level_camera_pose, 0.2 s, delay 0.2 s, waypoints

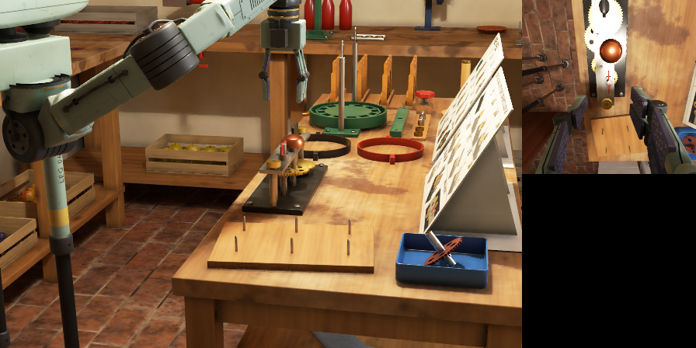R 41 365 1768, 0 100 0, 97 0 -25, 60. Base. Camera 603, 0 29 96, 100 1 0
R510591692500600500597500475060 B500500500

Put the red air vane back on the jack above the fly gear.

done
